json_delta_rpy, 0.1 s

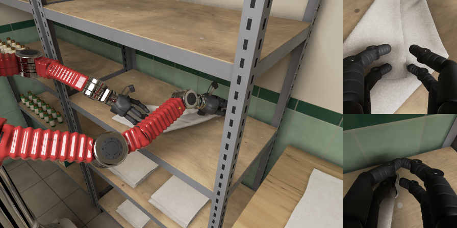R 831 -509 1014, 85 -28 -45, -31 -95 0, 0, tips 18 -2 147, 18 7 148, -18 4 146, -18 -9 149. L 586 -274 984, 60 -44 -67, -59 -81 0, 27, tips 18 22 146, 18 -22 147, -18 -22 147, -18 22 147. Camera 36 -890 1580, 62 53 -58, 65 -76 0

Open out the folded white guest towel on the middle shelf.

{"left": {"position": {"x": -0.3, "y": 0.2, "z": -0.9}}}
